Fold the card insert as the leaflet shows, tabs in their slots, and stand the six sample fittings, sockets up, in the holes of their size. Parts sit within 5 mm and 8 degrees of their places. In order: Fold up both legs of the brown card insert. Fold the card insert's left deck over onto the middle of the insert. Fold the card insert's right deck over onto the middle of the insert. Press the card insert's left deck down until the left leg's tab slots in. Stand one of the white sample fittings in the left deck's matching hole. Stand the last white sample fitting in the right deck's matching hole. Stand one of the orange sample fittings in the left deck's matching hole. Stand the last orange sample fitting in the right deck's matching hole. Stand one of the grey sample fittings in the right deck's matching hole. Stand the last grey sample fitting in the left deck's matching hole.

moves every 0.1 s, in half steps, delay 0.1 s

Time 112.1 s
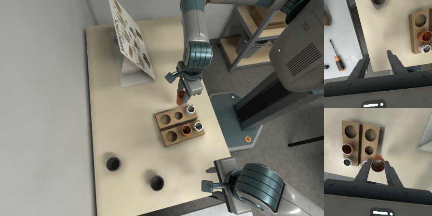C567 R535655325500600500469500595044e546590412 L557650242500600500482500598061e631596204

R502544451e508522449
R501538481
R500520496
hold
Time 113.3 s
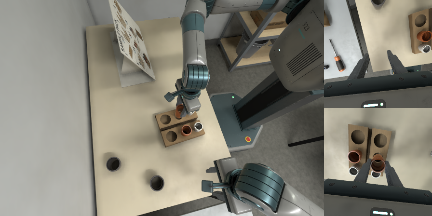C567 R535667316500600500469500595044e547596401 L557650242500600500482500598061e631595204

R497546501
R500546500
R500542500
R502528501
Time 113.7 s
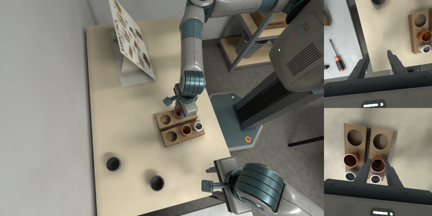C567 R534675316500600500469500595044e547601400 L557650242500600500482500598061e631595204

hold
hold
hold
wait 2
R500498504
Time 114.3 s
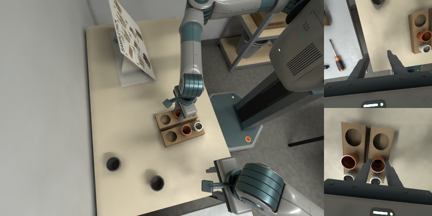C567 R534678316500600500469500595044e547603400 L557650242500600500482500598061e631595204

hold
hold
hold
hold
R506496502500500500518 L474500507499498504525
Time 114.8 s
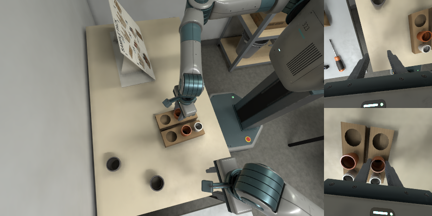C567 R534678316500600500469500595044e547603400 L557650242500600500482500598061e631595204

R506492502 L444504512497498507500
R505472504 L408510519497496514500
R502448512 L387514523496496516500
R495428533 L372518524495494517500
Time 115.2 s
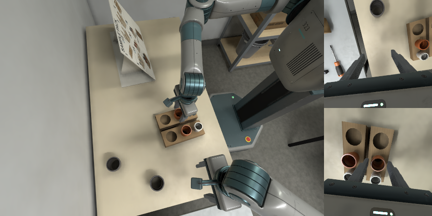C567 R535676316500600500469500595062e547602400 L547651244496600499480500598086e626596206

R491422559 L365520523494494519500
R484430586 L363520524494494519500
R481446607 L364518527494496519500
R478454618 L364516527494496519500
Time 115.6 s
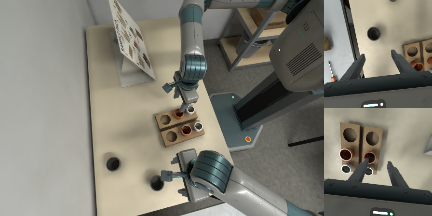C567 R533664326499600500469500595062e546595409 L524655247487599496477501597086e612598214

R478458623 L362514526494494519500
R478458623 L363514524494494521500
R479458621 L362514522494494521500
R481460617 L364514521494494521500
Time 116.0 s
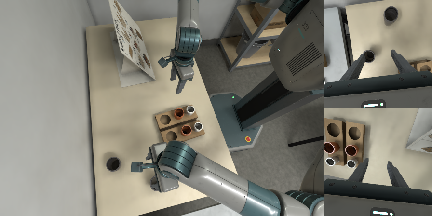C567 R528656349499600499469500595062e546590432 L498659252476597493473501596086e594600228

R484462610 L365512519494494521500
R487468592 L369512520494496521500
R491474570 L377512522494496519500
R496484542 L396510518495496517500
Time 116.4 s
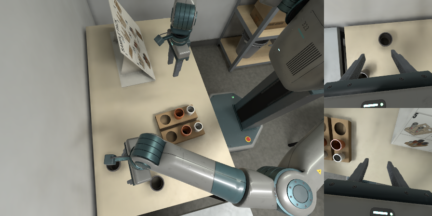C567 R525651363500600499469501595062e548589445 L478661254468594490471501596086e584602239

L419508515497496514500
R501496507 L449502508
L477500504
hold
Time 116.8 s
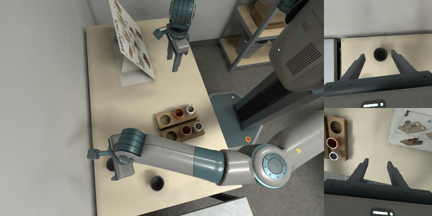C567 R525650367500600500468500595062e549588449 L465663257463592488469500595086e575602254

hold
hold
hold
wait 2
R503500499 L504496500
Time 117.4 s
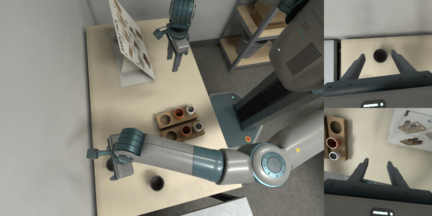C567 R525650367500600500469500595062e549588449 L464663257462591487469500595086e575603254

hold
R503500499500502500500
hold
R502498501
hold
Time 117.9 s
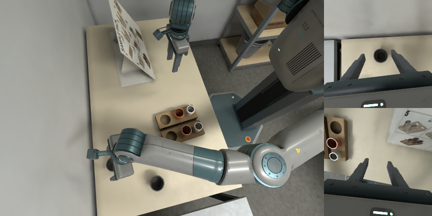C567 R525650367500600500469500595062e549588449 L464663256462591487469500595086e575603254

L504500501
L500516506
L498538510
L496556511
L497564507499500502500
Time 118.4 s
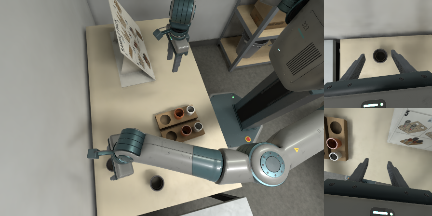C567 R525650367500600500469500595062e549588449 L464667257462592487469500595086e574605256

L500560506
L503550503
L504530501
hold
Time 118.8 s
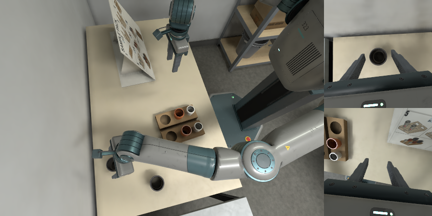C567 R525650367500600500469500595062e549588449 L463677258461591487469500595086e574610257

hold
hold
L504498501500500500461
hold
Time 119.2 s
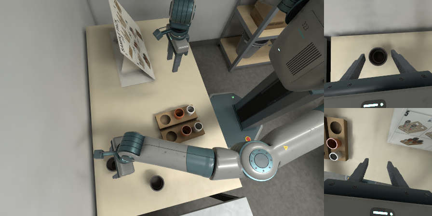C567 R525650367500600500469500595062e549588449 L463678258461591487469500595086e574610257

hold
hold
hold
hold
L504496501500500500490
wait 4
L512472507
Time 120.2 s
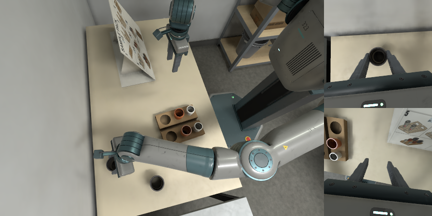C567 R525650367500600500469500595062e549588449 L463678258461591487469500595054e574610258

L523452518
L547446538
L572458562
L590470582
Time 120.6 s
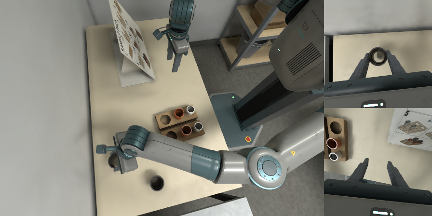C567 R525650367500600500469500595062e549588449 L467672262461591487469500595054e576608253

L597476591
L601478597
L605478598
L607478599
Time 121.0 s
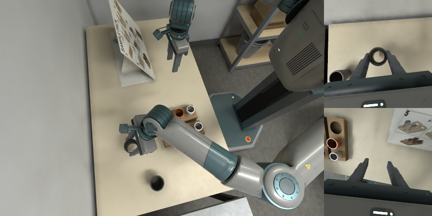C567 R525650367500600500469500595062e549588449 L483667277460591487469500595054e582606243

L607480599
L604480596
L600480594
L597482591
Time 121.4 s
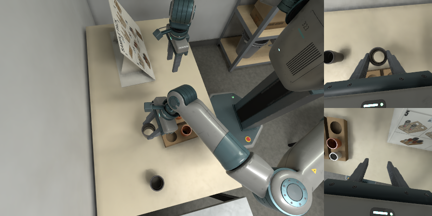C567 R525650367500600500469500595062e549588449 L500664293460591487469500595054e585605239

L593484589
L580488575
L562494560
L539498537
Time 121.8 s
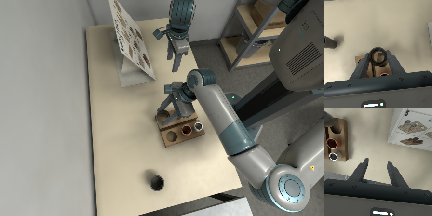C567 R525650367500600500469500595062e549588449 L515662307461591487469500595054e583604241

hold
hold
L504498501
hold
hold
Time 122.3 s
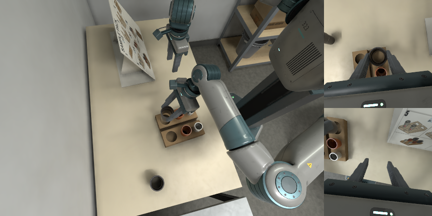C567 R525650367500600500469500595062e549588449 L518662310461591487469500595054e582604243

L500514500
L498530499
L498540499
L499540497
L502542501
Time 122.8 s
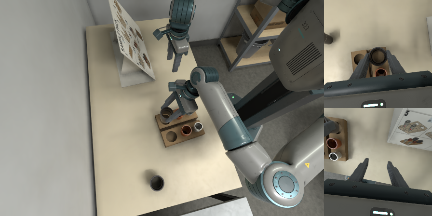C567 R525650367500600500469500595062e549588449 L518667310461591487469500595054e582607243

L502544501
L504544501
L504542501
L502528501
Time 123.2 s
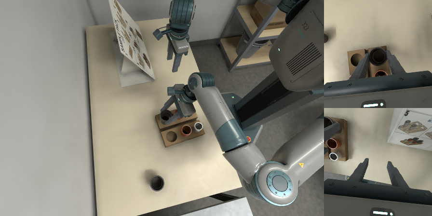C567 R525650367500600500469500595062e549588449 L518674310461591487469500595054e582611243

hold
hold
hold
hold
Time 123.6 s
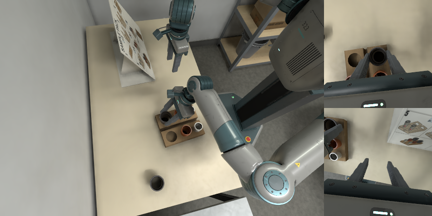C567 R525650367500600500469500595062e549588449 L518677310461591487469500595054e583613243

hold
hold
L501498498
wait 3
L502496501500500500518
L500492500
L501468496501500496500
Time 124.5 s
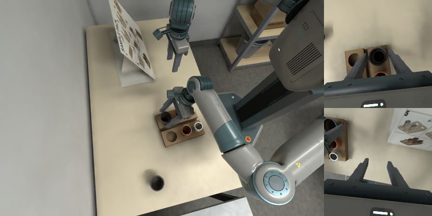C567 R525650367500600500469500595062e549588449 L517677310461591487469500595072e583613243

L502444490503500493514
L501432461505500487500
L497436432507500481500
L493456400506500479500
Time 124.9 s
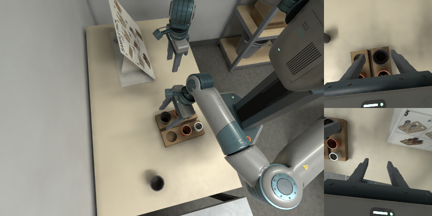C567 R525650367500600500469500595062e549588449 L517669306466593489469500595086e583608242

L488476381506500479500
L485488371506500481500
L484490368507500481500
L484488368507500483500
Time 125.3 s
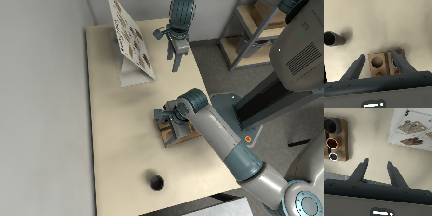C567 R525650367500600500469500595062e549588449 L515665287478597493469500595086e590604233

L484486368505498483500
L484490368505498483500
L483492370505498483500
L486494374505500483500
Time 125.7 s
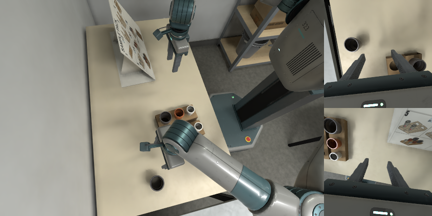C567 R525650367500600500469500595062e549588449 L512663264488599497468499595086e595602227

L490494381505500483500
L493494400503500486500
L497494423502500490500
L499494454
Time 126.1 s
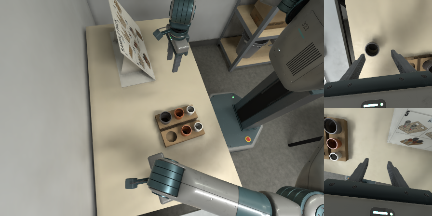C567 R525650367500600500469500595062e549588449 L510663243499600501468499595086e595601228

hold
hold
hold
hold
hold
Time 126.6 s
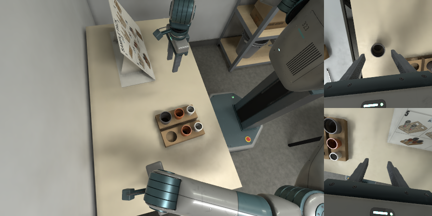C567 R525650367500600500469500595062e549588449 L509663240500600500468499595086e594600228

hold
L501498503
hold
L500496504
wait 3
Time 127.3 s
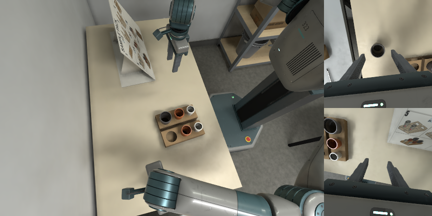C567 R525650367500600500469500595062e549588449 L509663241500600500468500595086e594600228

L502518501
L502538501498498499500
L504558501
L505566504
L505562504500500500500
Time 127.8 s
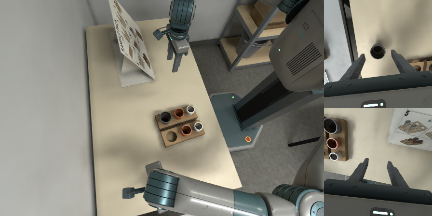C567 R525650367500600500469500595062e549588449 L509669240500600500468500595086e594604228

L505550504
L503530503
hold
hold
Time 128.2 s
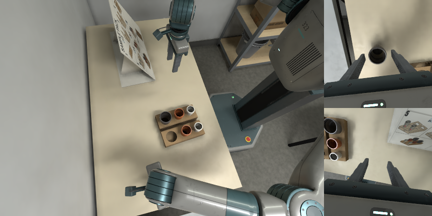C567 R525650367500600500469500595062e549588449 L510677241500600500468500595086e594607229

hold
L502498501500500500461
hold
hold
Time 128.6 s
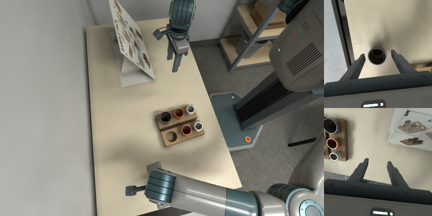C567 R525650367500600500469500595062e549588449 L510678241500600500468500595075e594608229

hold
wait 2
L504472501500500500490
L506444502
L508416516
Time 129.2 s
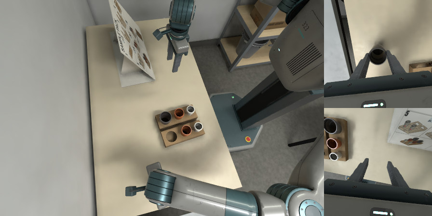C567 R525650367500600500469500595062e549588449 L510677241500600500468500595055e594607229

L515408536
L524424568
L533452595
L538478615
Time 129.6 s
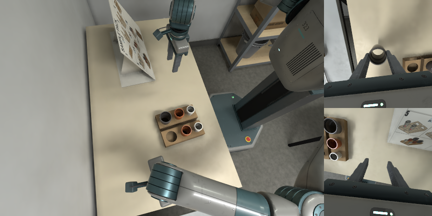C567 R525650367500600500469500595062e549588449 L512663248500600500468500595055e595601227

L541492622
L542500625
L543502623
L540502620
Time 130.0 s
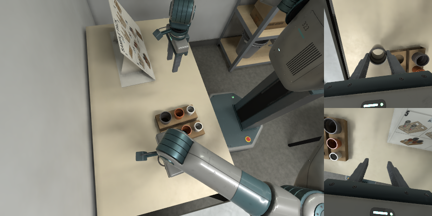C567 R525650367500600500469500595062e549588449 L517661265500600499468501595055e594601228

L537500612
L531500594
L526500573
L518500546
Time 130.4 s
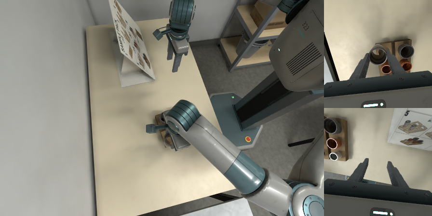C567 R525650367500600500469500595062e549588449 L523662284500600499468501595055e590602232

hold
hold
hold
hold
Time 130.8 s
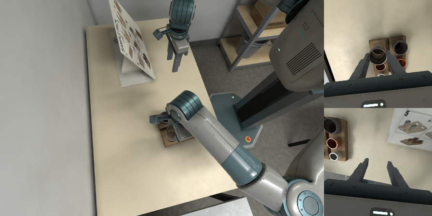C567 R525650367500600500469500595062e549588449 L525662289500600500468500595055e589603234

L505512504
L507528505
L507538503
L506538502
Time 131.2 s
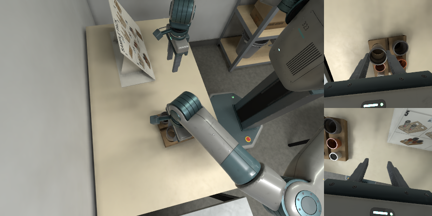C567 R525650367500600500469500595062e549588449 L526665290500600500468500595055e589604234

L504540500
L503544499
L503544499
L502540501
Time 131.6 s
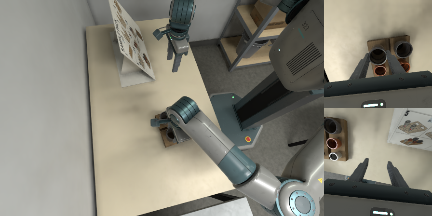C567 R525650367500600500469500595062e549588449 L526672290500600500468500595055e590608233

L502526501
hold
hold
hold
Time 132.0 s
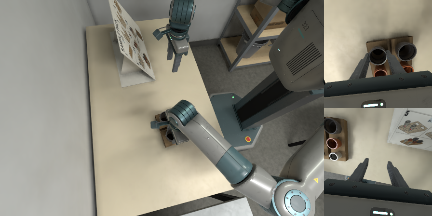C567 R525650367500600500469500595062e549588449 L526677290500600500468500595055e590611234

hold
L502498501500500500518
L502496501
L502472501
L504444501
L513412494
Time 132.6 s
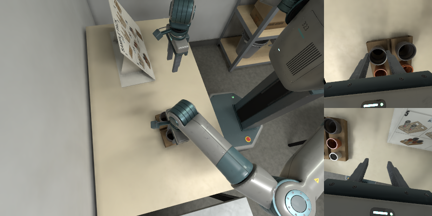C567 R525650367500600500469500595062e549588449 L526675290500600500468500595055e590610233

L525396486e509444484
L540396475
L550406468
L547426469
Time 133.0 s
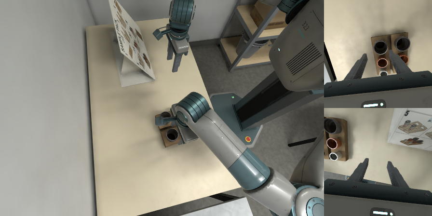C567 R525650367500600500469500595062e549588449 L531657286500600500468500595073e594600229

L540442475
L526464484
hold
hold
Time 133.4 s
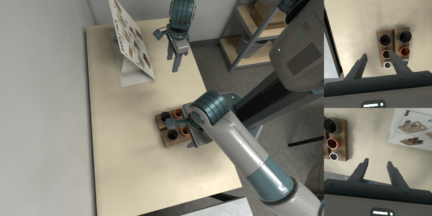C567 R525650367500600500469500595062e549588449 L536650283500600500468500595073e597597225

hold
hold
hold
hold
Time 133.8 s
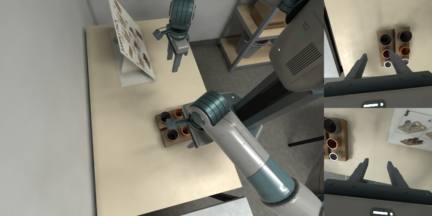C567 R525650367500600500469500595062e549588449 L537650283500600500468500595073e597596225

hold
hold
hold
hold
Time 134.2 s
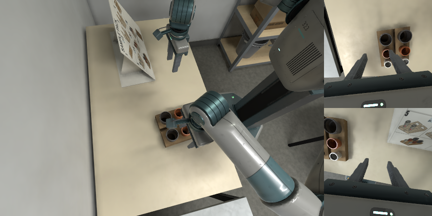C567 R525650367500600500469500595062e549588449 L537650283500600500468500595073e597596225

done
